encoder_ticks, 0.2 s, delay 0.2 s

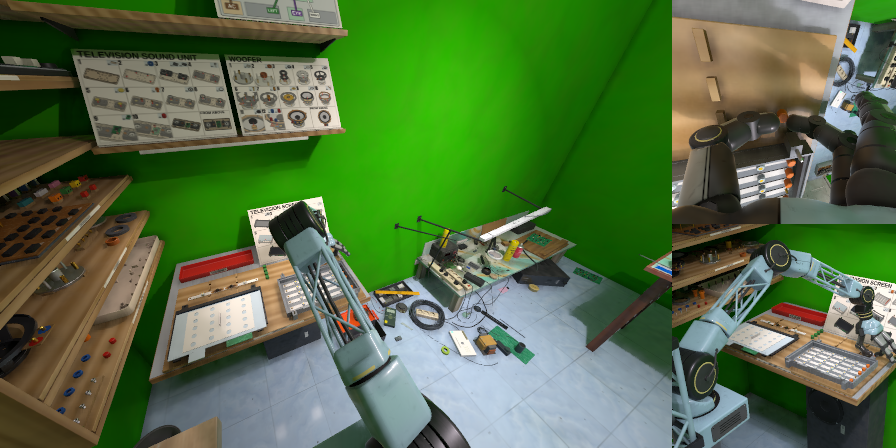R joints -11 62 -33 71 16 51 74, 887 -177 25, 0 -28 -96, 0 -96 28, 7, tips 0 -18 158, 30 100 174, 0 13 160, -30 100 174. Torso joints 505. Base. Camera 22 167 838, 77 -34 -54, -40 -91 0
1928,2748,1677,2854,2229,2631,2891,7,0,-18,158,30,100,174,0,13,160,-30,100,174,505,0,0,2048

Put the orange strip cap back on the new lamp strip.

1925,2735,1671,2856,2228,2646,2899,0,0,-9,153,30,96,176,0,-1,152,-30,95,176,505,0,0,2048
